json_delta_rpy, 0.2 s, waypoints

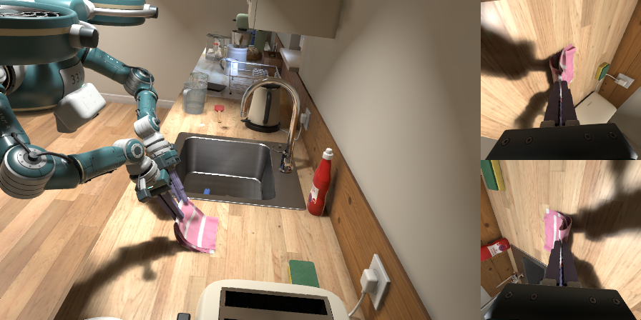R 424 -119 992, 50 17 -85, -86 0 -51, 3. L 424 -38 991, 54 -41 -74, 81 0 59, 3. Camera 535 -920 1576, 4 89 -45, 99 1 11

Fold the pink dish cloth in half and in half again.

{"right": {"position": {"x": -44.3, "y": 0.0, "z": -37.2}, "rotation": {"roll": 0.0, "pitch": 0.2, "yaw": 0.0}, "grip": 0.03}, "left": {"position": {"x": -45.2, "y": -0.3, "z": -36.1}, "rotation": {"roll": 0.0, "pitch": 0.2, "yaw": -0.1}, "grip": 0.00}}
